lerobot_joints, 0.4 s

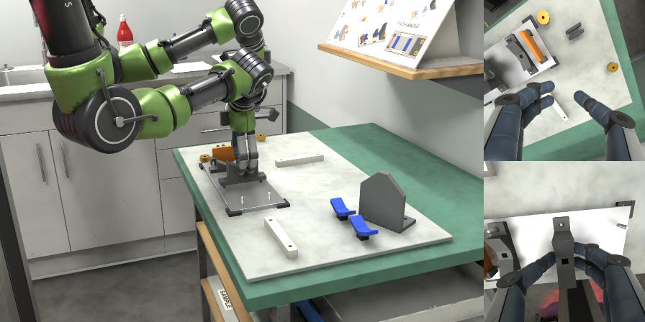R joints -31 5 93 33 -78 120, 433 53 66, -1 -4 -100, 0 -100 4, 18, tips 0 -17 145, 12 18 146, -12 18 146. L joints -8 5 108 -35 -91 -125, 522 226 161, 0 0 -100, 57 82 0, 27, tips 0 22 145, 12 -22 147, -12 -21 147. Torso joints 765. Base. Camera 149 -922 487, 26 89 -37, 96 -29 -3
{"right_j1.pos": -30.9, "right_j2.pos": 4.5, "right_j3.pos": 92.9, "right_j4.pos": 32.6, "right_j5.pos": -78.3, "right_j6.pos": 119.6, "right_grip.pos": 14, "right_thumb_x.pos": 0.0, "right_thumb_y.pos": -17.4, "right_thumb_z.pos": 144.6, "right_index_x.pos": 11.5, "right_index_y.pos": 17.7, "right_index_z.pos": 146.2, "right_middle_x.pos": -11.5, "right_middle_y.pos": 17.6, "right_middle_z.pos": 146.4, "left_j1.pos": -7.6, "left_j2.pos": 5.2, "left_j3.pos": 107.7, "left_j4.pos": -35.1, "left_j5.pos": -91.5, "left_j6.pos": -124.6, "left_grip.pos": 21, "left_thumb_x.pos": 0.0, "left_thumb_y.pos": 22.1, "left_thumb_z.pos": 145.4, "left_index_x.pos": 11.5, "left_index_y.pos": -22.0, "left_index_z.pos": 147.0, "left_middle_x.pos": -11.5, "left_middle_y.pos": -21.4, "left_middle_z.pos": 146.9, "t1.pos": 765.1, "forward.pos": 0.0, "left.pos": 0.0, "turn_left.pos": 0.0}

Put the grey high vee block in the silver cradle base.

{"right_j1.pos": -30.9, "right_j2.pos": 4.3, "right_j3.pos": 91.4, "right_j4.pos": 32.8, "right_j5.pos": -76.8, "right_j6.pos": 118.6, "right_grip.pos": 2, "right_thumb_x.pos": 0.0, "right_thumb_y.pos": 1.7, "right_thumb_z.pos": 136.5, "right_index_x.pos": 11.5, "right_index_y.pos": 0.8, "right_index_z.pos": 139.3, "right_middle_x.pos": -11.5, "right_middle_y.pos": 0.8, "right_middle_z.pos": 139.7, "left_j1.pos": -7.7, "left_j2.pos": 5.2, "left_j3.pos": 107.7, "left_j4.pos": -35.1, "left_j5.pos": -91.5, "left_j6.pos": -124.6, "left_grip.pos": 21, "left_thumb_x.pos": 0.0, "left_thumb_y.pos": 22.2, "left_thumb_z.pos": 145.4, "left_index_x.pos": 11.5, "left_index_y.pos": -21.9, "left_index_z.pos": 147.0, "left_middle_x.pos": -11.5, "left_middle_y.pos": -21.3, "left_middle_z.pos": 146.8, "t1.pos": 765.1, "forward.pos": 0.2, "left.pos": -0.2, "turn_left.pos": 0.0}
